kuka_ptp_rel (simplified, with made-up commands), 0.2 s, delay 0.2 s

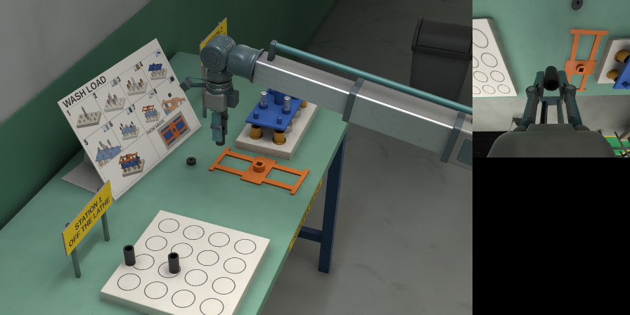R joints 7 98 210 210 0 -98 -3, 915 -113 157, 0 0 -100, -8 -100 0, 24. Torso joints 653. Base. Camera 464 1264 1138, 23 -77 -59, -96 -28 0

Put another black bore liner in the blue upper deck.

PTP_REL {A1 3.11, A2 0.51, A3 -0.6, A4 -0.6, A5 0.01, A6 -0.50, A7 -3.11}
GRIP(0.3)
